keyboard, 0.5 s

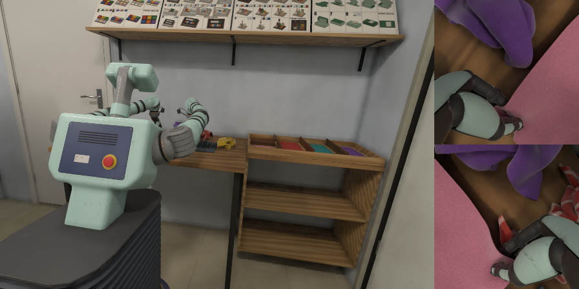R -167 325 1307, -8 83 -55, 4 56 83, 0, tips 13 34 104, 18 46 106, 3 45 105. L -376 326 1339, -8 83 -55, -21 -56 -80, 0, tips 14 -35 104, 18 -47 106, 4 -42 104. Base. Camera 1158, 2 27 96, 100 -6 0

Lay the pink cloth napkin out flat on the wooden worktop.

R> d10 r20 w7 i16 q2 l2 z20 thumb 0 -8 0 index 0 9 0 middle 0 8 0 L> a8 r19 w9 i16 e2 l3 z20 thumb 0 8 0 index 0 -8 1 middle 0 -7 0
